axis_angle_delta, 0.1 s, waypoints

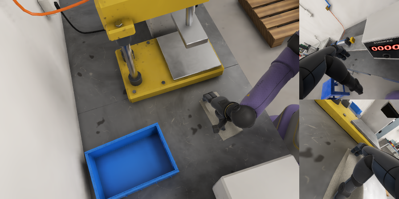R 219 -465 4, 0 -3 -100, -66 -75 2, 83, tips 17 -27 93, 26 105 97, 7 105 96. L 347 -40 250, 0 0 -100, -100 0 0, 83, tips 17 11 104, 26 -92 107, 7 -92 107. Camera 618 -421 868, -35 -30 -89, -48 87 -11

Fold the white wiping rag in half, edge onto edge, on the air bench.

right position: -0.1 0.0 -0.5; rotation: 0.07 0.77 0.63 0.6; thumb: 0.0 1.2 0.7; index: 0.0 -0.9 0.4; middle: 0.0 -0.4 0.2
left position: 0.1 -0.1 0.0
